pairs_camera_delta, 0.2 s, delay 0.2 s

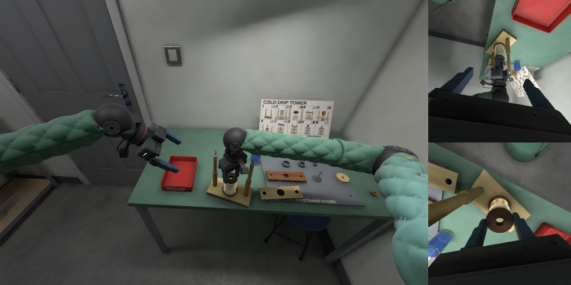R 75 150 713, 0 77 64, -83 36 -43, 56. L -128 41 554, 64 47 61, -9 -74 66, 109. Base. Camera 689, 0 -77 -64

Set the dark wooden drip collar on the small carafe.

R: position x=+0 y=+4 z=+3 grip=-6 | L: position x=+0 y=+0 z=+0 rotation rx=+0.0 ry=+0.0 rz=+0.1 | base forward=+0 left=+0 turn_left=+0.0
